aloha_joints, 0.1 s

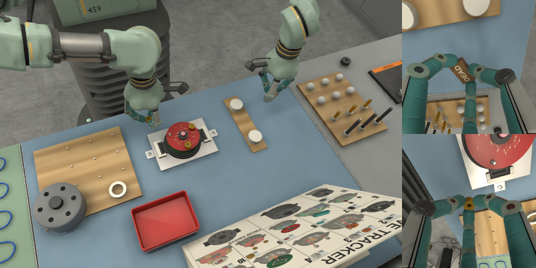R joints 111 13 -108 107 -99 85 -70, 424 -3 82, 0 0 -100, 69 -73 0, 13, tips 0 -15 146, 13 8 145, -12 7 145. L joints 100 63 -95 108 -122 112 -151, 454 357 80, 0 0 -100, -94 -35 -1, 26, tips 0 7 146, 26 -12 148, -26 -11 148. Torso joints 253. Base. Camera 845 -93 721, -44 27 -86, 40 91 8
[1.738, 1.101, -1.659, 1.885, -2.129, 1.956, -2.640, 0.19, 0.000, 0.007, 0.146, 0.026, -0.012, 0.148, -0.026, -0.011, 0.148, 1.934, 0.225, -1.889, 1.866, -1.721, 1.492, -1.222, 0.09, 0.000, -0.015, 0.146, 0.013, 0.008, 0.145, -0.012, 0.007, 0.145, 0.253, 0.000, 0.000, 0.000]

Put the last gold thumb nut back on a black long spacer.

[1.738, 1.100, -1.659, 1.885, -2.128, 1.956, -2.640, 0.08, 0.000, 0.004, 0.145, 0.005, -0.008, 0.141, -0.005, -0.006, 0.140, 1.938, 0.165, -1.912, 1.746, -1.678, 1.485, -1.860, 0.00, 0.000, -0.008, 0.143, 0.006, 0.003, 0.142, -0.004, 0.002, 0.141, 0.253, 0.000, 0.000, 0.000]
